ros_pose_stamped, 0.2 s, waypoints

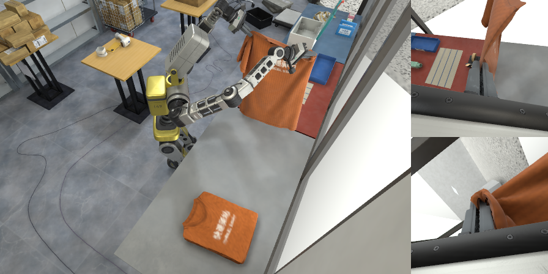R 732 -93 645, 97 13 -19, -22 31 -92, 3. L 466 128 642, 76 -24 -61, -50 -82 -30, 2. Base. Camera 86 -1112 1391, 7 60 -80, 99 -10 1
right_pose: {position: {x: 0.7322, y: -0.0929, z: 0.6454}, orientation: {x: -0.483, y: 0.601, z: -0.330, w: 0.545}}
right_gripper: {position: 0.0033}
left_pose: {position: {x: 0.4655, y: 0.1275, z: 0.6423}, orientation: {x: -0.844, y: 0.303, z: -0.442, w: 0.018}}
left_gripper: {position: 0.0025}
base: {forward: 0.0000, left: 0.0000, turn_left: 0.000}

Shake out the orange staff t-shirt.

right_pose: {position: {x: 0.7352, y: -0.0709, z: 0.6418}, orientation: {x: -0.478, y: 0.596, z: -0.328, w: 0.556}}
right_gripper: {position: 0.0049}
left_pose: {position: {x: 0.4623, y: 0.1411, z: 0.6383}, orientation: {x: -0.851, y: 0.291, z: -0.437, w: 0.020}}
left_gripper: {position: 0.0000}
